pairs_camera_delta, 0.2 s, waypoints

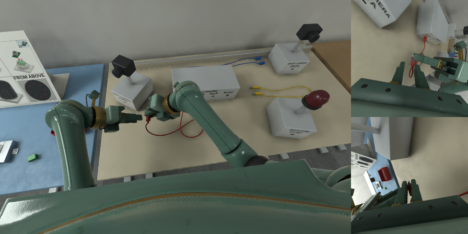R -102 -12 566, -67 23 71, 74 31 60, 11. L -147 7 538, 67 4 74, 72 -28 -63, 26. Base. Camera 595, 0 -47 -88

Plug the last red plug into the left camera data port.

R: position x=+6 y=-4 z=+2 rotation rx=+0.2 ry=+0.4 rz=+5.0 grip=-11 | L: position x=+20 y=-1 z=+3 rotation rx=+0.5 ry=+1.3 rz=+0.0 | base forward=+0 left=+0 turn_left=+0.0
